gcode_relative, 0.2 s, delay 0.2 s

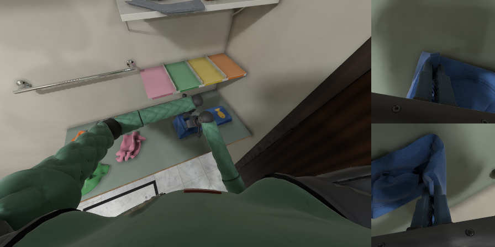R 613 -91 880, 36 47 -80, -30 88 37, 5. L 731 -67 880, 29 45 -84, 28 -88 -38, 5. Base. Head -9 54. Camera 134 -12 1603, 57 -9 -82, -15 -99 0

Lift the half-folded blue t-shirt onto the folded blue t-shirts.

T1 G91 G1 X5.7 Y-23.1 Z-8.3 A0.2 B1.1 C0.6 S3.4
T2 G91 G1 X4.8 Y-21.8 Z-7.5 A0.1 B0.9 C-0.1 S3.8
